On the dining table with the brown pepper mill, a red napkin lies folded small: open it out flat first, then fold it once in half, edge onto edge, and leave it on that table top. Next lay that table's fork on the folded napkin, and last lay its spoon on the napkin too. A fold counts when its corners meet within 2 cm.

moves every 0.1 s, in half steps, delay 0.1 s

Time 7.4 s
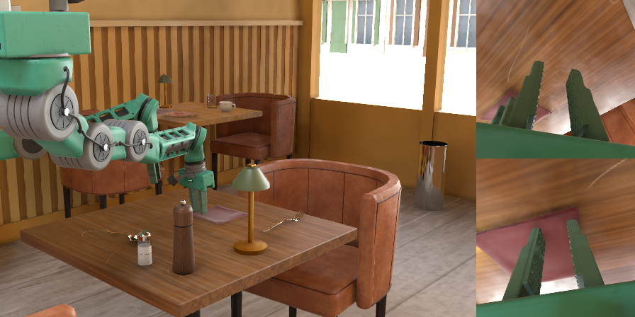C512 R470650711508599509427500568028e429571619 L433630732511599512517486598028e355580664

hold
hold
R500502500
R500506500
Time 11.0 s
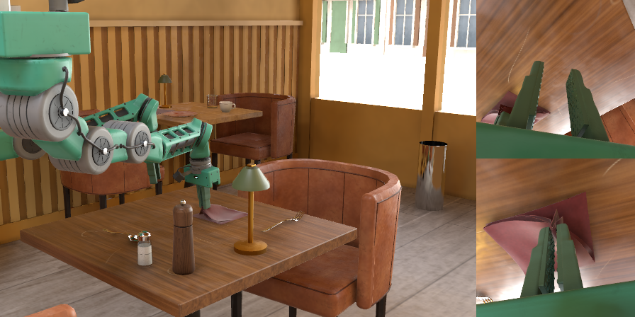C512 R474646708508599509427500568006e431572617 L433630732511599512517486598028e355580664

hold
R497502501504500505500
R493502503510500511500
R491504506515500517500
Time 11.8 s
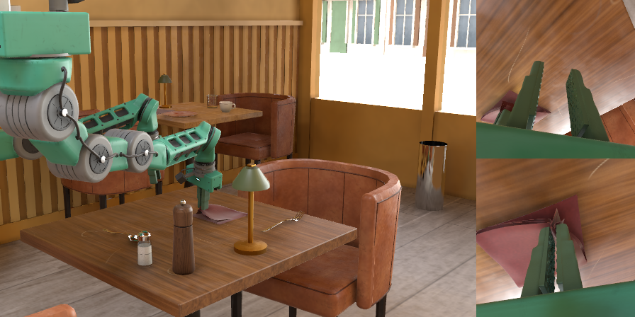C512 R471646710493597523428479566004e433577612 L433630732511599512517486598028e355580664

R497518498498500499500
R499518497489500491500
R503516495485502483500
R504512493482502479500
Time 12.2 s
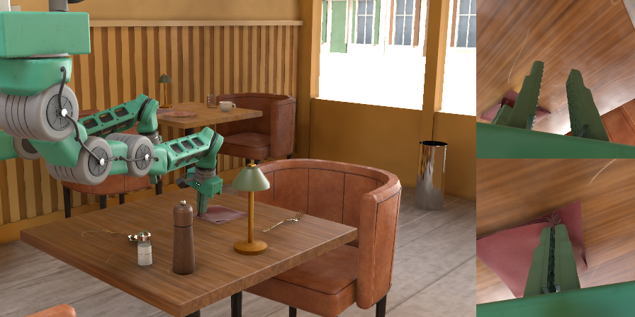C512 R471650710491597524428477566002e433578611 L433630732511599512517486598028e355580664

R503510492480502480500
R503508495482502484500
R503504499489500488500
R501504498495500492500
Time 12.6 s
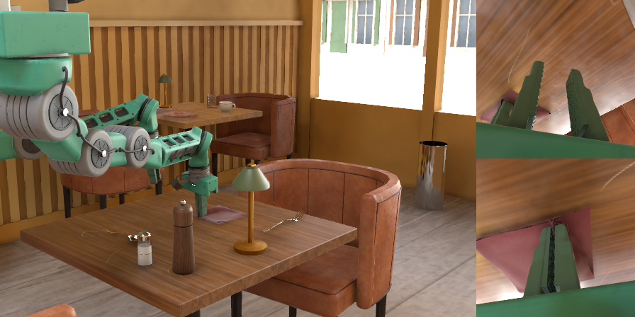C512 R472652709505599511427496569002e431574616 L433630732511599512517486598028e355580664

R499502497498500496500
hold
hold
R496502502500500500510
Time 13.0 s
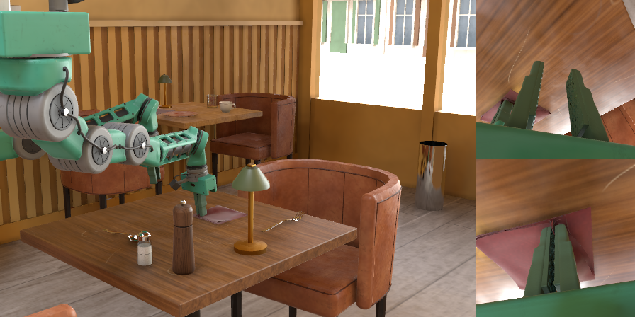C512 R472652709509599509427500569002e430573617 L433630732511599512517486598028e355580664

R493502503500500500514
R492502505
R492502505500500500519
R495500504
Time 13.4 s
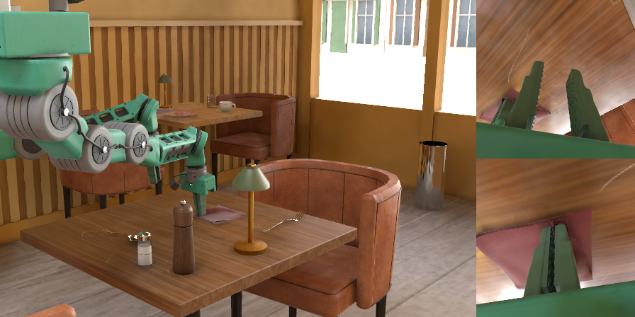C512 R471652709509599509427500569002e429572618 L433630732511599512517486598028e355580664

R495498504500500500518
hold
R496500502500500500506
R496500502
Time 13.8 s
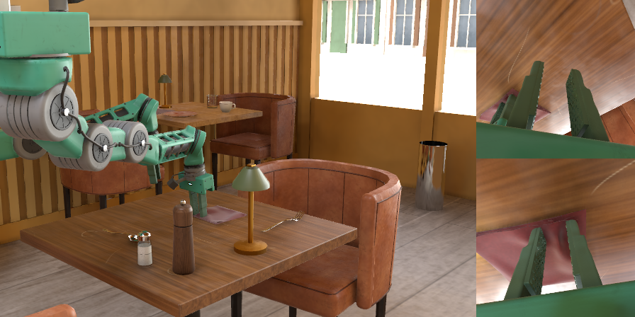C512 R470652710509599509427500569026e429572618 L433630732511599512517486598028e355580664

hold
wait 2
R500502500500500500495
R501502498500500500490
R502502497500500500490
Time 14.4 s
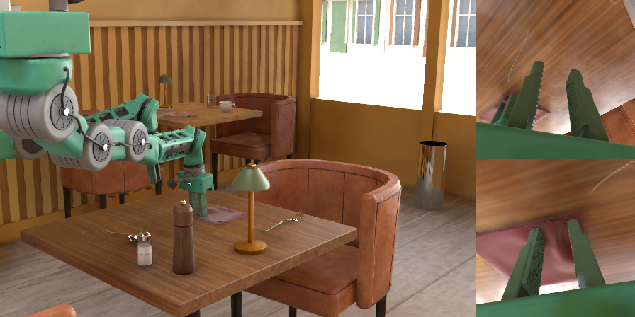C512 R469651711509599509427500569029e429571619 L433630732511599512517486598028e355580664

R502502497500500500490
R503502499
hold
hold
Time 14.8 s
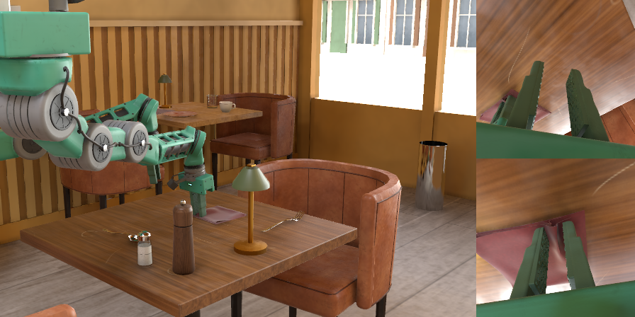C512 R470652710509599509427501568019e429572618 L433630732511599512517486598028e355580664

hold
R502502497500500500497
R503502495500500500491
R505502496
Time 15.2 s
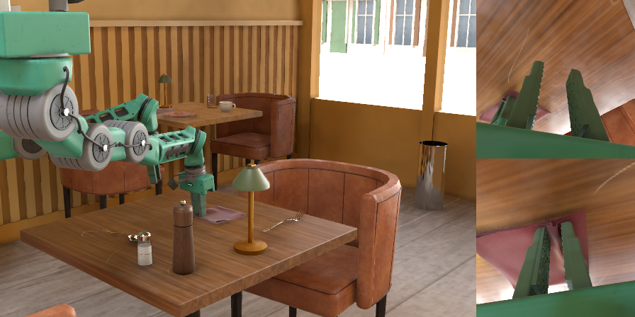C512 R470652710509599509427501568014e429572618 L433630732511599512517486598028e355580664

R505502496500500500494
R505502496500500500495
R505502496
R505504496
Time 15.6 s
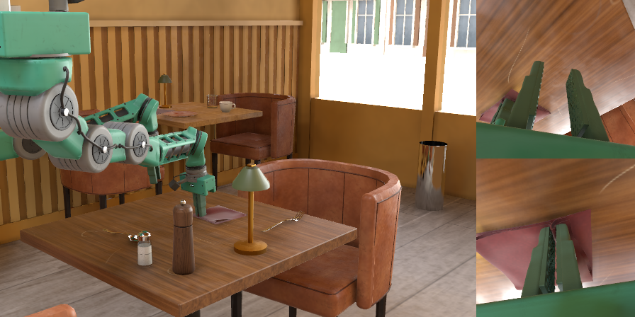C512 R471652709509599509427500568005e429573618 L433630732511599512517486598028e355580664

hold
hold
hold
R504492498500500500490
R508480498
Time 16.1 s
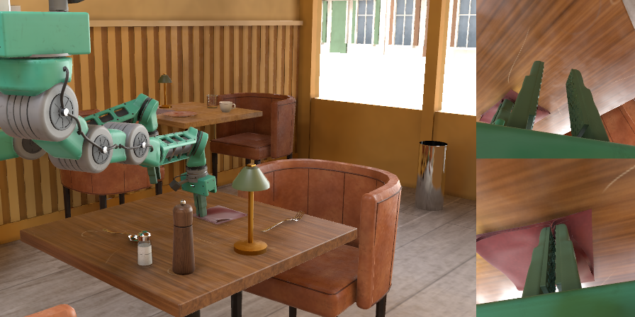C512 R472652709509599509427500568004e430573618 L433630732511599512517486598028e355580664

R513468499
R512464500
R507476500
hold
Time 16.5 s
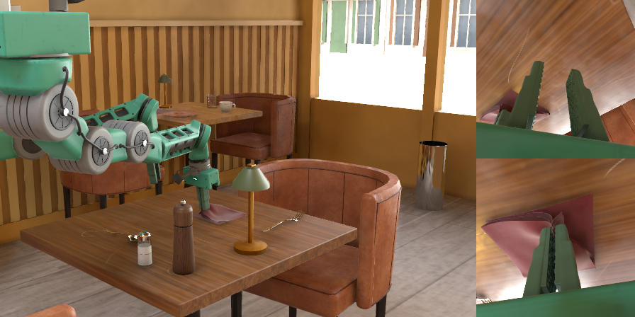C512 R474646708509599509427500568003e431572617 L433630732511599512517486598028e355580664

hold
hold
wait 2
R503496499502496501500 L507502497498490499500
R509490496505492503500 L515506491497476498500
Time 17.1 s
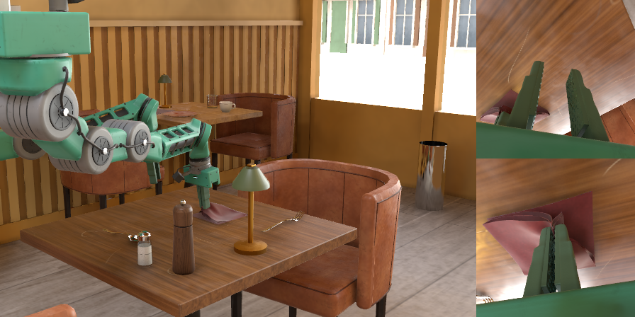C512 R474646708509599509427500569003e431571617 L433630732511599512517486598028e355580664

R519482493507484504500 L527512484496460495500
R525478490511480505500 L537518479495446492500
R531476489514476504500 L543520473493438493500
R532478487514476504500 L549520467492436495500
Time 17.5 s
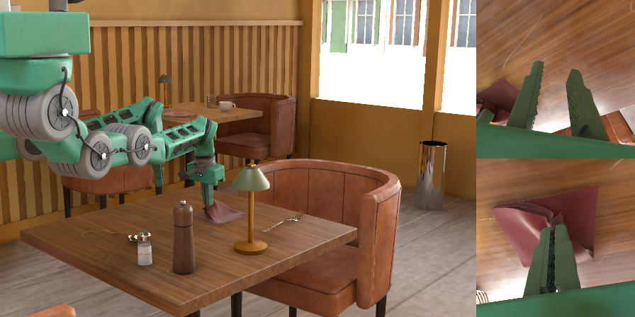C512 R477642707505599515421495560003e432574613 L438633729511599512489489599028e357581664

R537476486513480506500 L557520462490440496500
R543480484515486507500 L563520457490446496500
R544484483515488507500 L565520453491450499500
R538488481513490506500 L559520455492456502500
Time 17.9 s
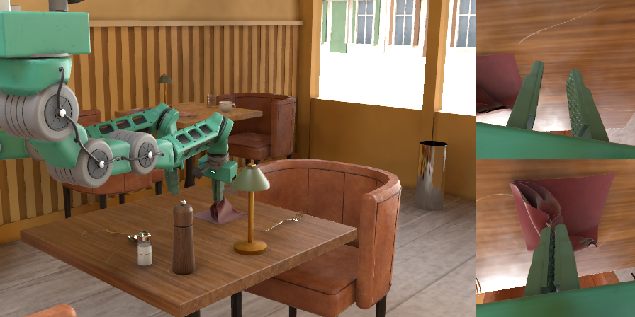C512 R485638704498597525413486547002e437577608 L450637721509599509448497585028e365580664

R529492488511494505500 L547512466492468502500
R519494493508496503500 L531508477494478501500
R509496496 L514504490
R501500498
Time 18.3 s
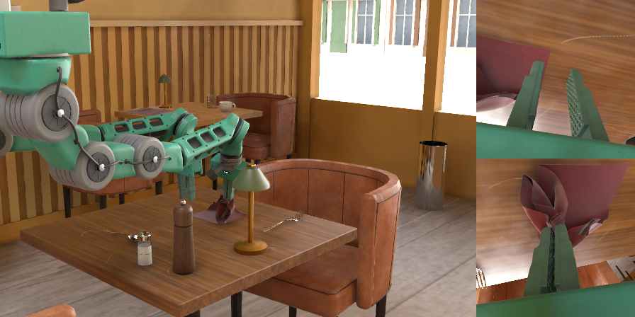C512 R492635701494594533411480541002e440578604 L461640713505600506428500569028e374575664

hold
hold
hold
hold
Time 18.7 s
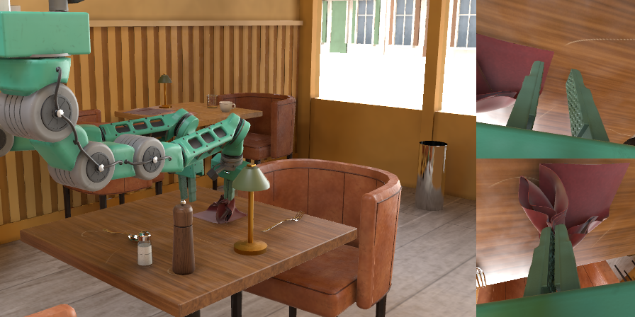C512 R492635701494594533411480541002e440578604 L461640713505600506427500569028e375575664

L513514494
L526528488
L534540484
L531544484
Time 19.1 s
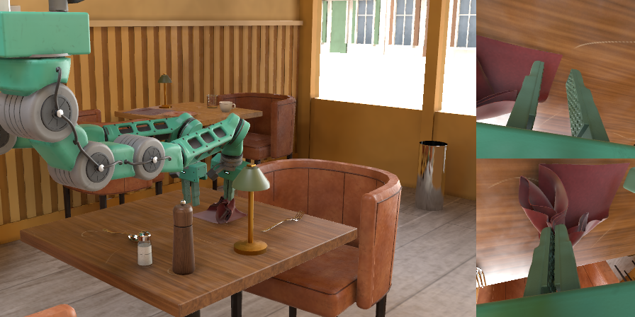C512 R492635701494594533411480541002e440578604 L465644711505600506427500569028e377574664

Re500498500 L518536490e516502501
L508524495
hold
hold
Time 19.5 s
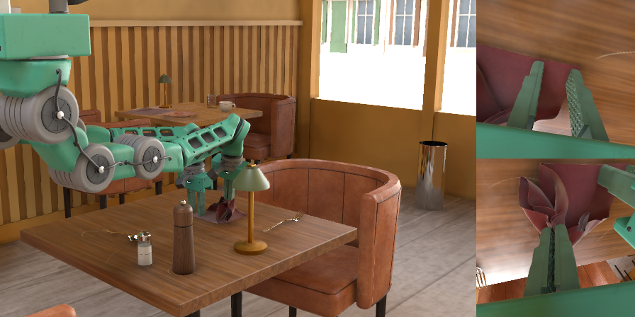C512 R492636701494594533411480541002e440578604 L468651709505600506427500569028e381573664

hold
hold
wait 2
L500504500
L500506500
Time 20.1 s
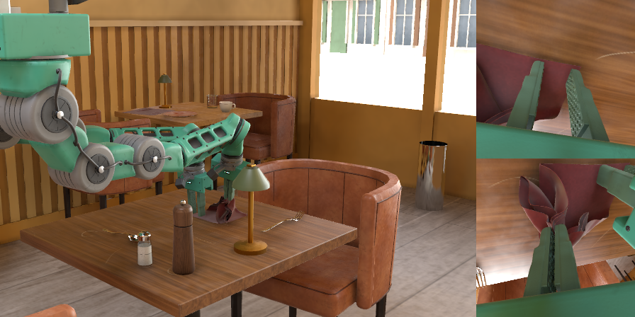C512 R492635701494594533411480541002e440578604 L468651709505600506427500569028e381573664

L500508500
L500506500
L500508500
L500500500
